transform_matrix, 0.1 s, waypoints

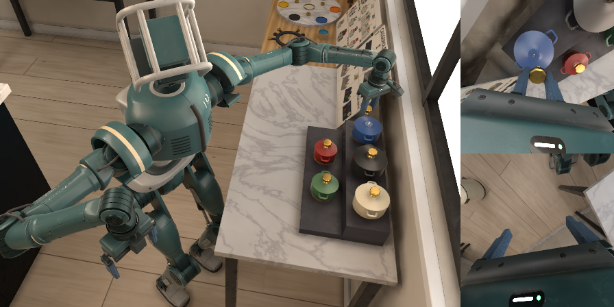R 275 -381 324, 0 0 -100, 0 100 0, 110. L 445 570 224, 0 0 -100, -41 -91 0, 31. Base. Camera 737 -598 1216, -41 52 -75, 78 63 1
right matrix: -1.000 0.000 -0.001 0.275 0.000 1.000 0.000 -0.381 0.001 0.000 -1.000 0.324; gripper: 0.110
left matrix: 0.914 -0.407 -0.002 0.445 -0.407 -0.914 -0.001 0.570 -0.002 0.002 -1.000 0.224; gripper: 0.031
base: 0.000 0.000 0.000

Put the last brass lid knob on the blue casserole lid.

right matrix: -1.000 0.000 0.000 0.275 0.000 1.000 0.000 -0.381 0.000 0.000 -1.000 0.325
left matrix: 0.956 -0.294 0.001 0.458 -0.294 -0.956 0.002 0.572 0.000 -0.002 -1.000 0.217; gripper: 0.000
